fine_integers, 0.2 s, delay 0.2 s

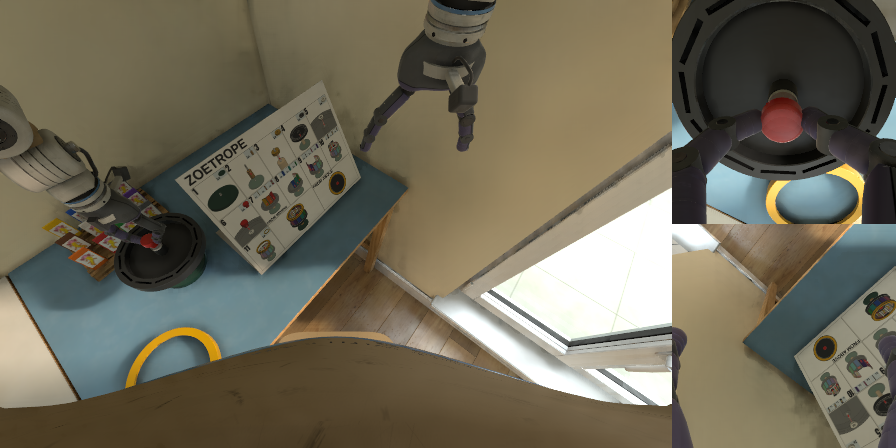R 392 -118 1104, 0 0 -100, 0 100 0, 126, tips 0 -74 146, 0 74 147. L 344 402 882, 0 0 -100, 3 -100 0, 21, tips 0 18 145, 0 -20 146. Base. Camera 87 2 1386, 50 0 -86, 0 -100 0
39164,-11806,110380,2,-31394,45,12610,0,-7440,14611,0,7366,14673,34353,40228,88243,-31408,-543,-27,2110,0,1787,14509,0,-1982,14552,0,0,0

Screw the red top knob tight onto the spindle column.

39170,-11819,110361,-2,-31394,49,12610,0,-7436,14613,0,7360,14675,34229,40308,88285,-30165,8804,-21,2838,0,2277,14536,0,-2377,14586,-3,8,1
